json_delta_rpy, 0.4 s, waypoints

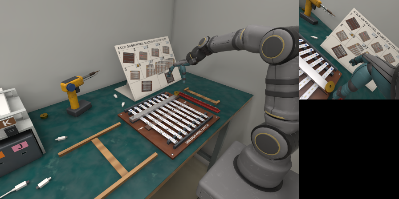R 530 -108 111, 5 13 -99, 100 5 6, 81, tips 13 -10 103, 18 89 104, 3 90 105. Base. Camera 61 520 450, 62 -59 -52, -68 -74 2

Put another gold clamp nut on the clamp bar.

{"arm": {"position": {"x": 32.8, "y": -3.2, "z": 44.3}, "rotation": {"roll": 15.2, "pitch": -2.8, "yaw": -25.7}, "thumb": {"thumb_x": 0.1, "thumb_y": 0.3, "thumb_z": -0.2}, "index": {"index_x": -0.6, "index_y": -0.5, "index_z": -0.3}, "middle": {"middle_x": -0.1, "middle_y": 0.2, "middle_z": 0.0}}, "base": {"forward": 0.0, "left": -0.1, "turn_left": 0.0}}
